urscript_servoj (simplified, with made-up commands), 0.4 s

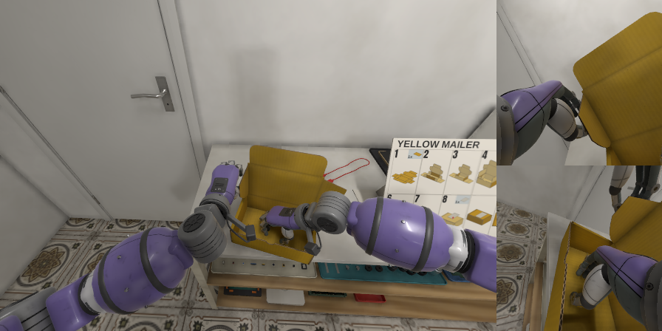R joints 81 44 -85 103 59 -40 5, 460 -54 776, -2 2 -100, 53 85 1, 38, tips 15 24 123, 21 76 125, 4 79 124, -12 83 122. L joints 49 33 -53 122 -30 -64 73, 540 66 924, 67 -11 -74, -74 -2 -67, 27, tips 15 -26 125, 22 -68 125, 4 -68 125, -13 -67 121. Torso joints 425. Base. Camera 171 6 1314, 75 6 -66, 8 -100 0
right: servoj([1.4111, 0.7624, -1.4783, 1.7993, 1.0293, -0.6923, 0.0824])
right: rq_move(154)
right: set_thumb([0.015, 0.024, 0.123])
right: set_index([0.021, 0.076, 0.125])
right: set_middle([0.004, 0.079, 0.124])
right: set_ring([-0.012, 0.083, 0.122])
left: servoj([0.8615, 0.5787, -0.9336, 2.1274, -0.5287, -1.1116, 1.2667])
left: rq_move(183)
left: set_thumb([0.015, -0.026, 0.125])
left: set_index([0.022, -0.068, 0.125])
left: set_middle([0.004, -0.068, 0.125])
left: set_ring([-0.013, -0.067, 0.121])
set_torso([0.425])
set_base([0.000, 0.000, 0.0000])

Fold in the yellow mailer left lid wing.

right: servoj([1.3966, 0.7533, -1.4890, 1.7771, 1.0243, -0.6844, 0.0755])
right: rq_move(112)
right: set_thumb([0.015, 0.013, 0.124])
right: set_index([0.021, 0.081, 0.125])
right: set_middle([0.004, 0.082, 0.125])
left: servoj([1.0419, 0.8925, -0.9148, 2.1023, 0.1952, -0.7466, 1.1273])
left: rq_move(155)
left: set_thumb([0.015, -0.021, 0.125])
left: set_index([0.021, -0.073, 0.126])
left: set_middle([0.004, -0.072, 0.125])
left: set_ring([-0.013, -0.073, 0.121])
set_base([0.000, 0.000, 0.0002])
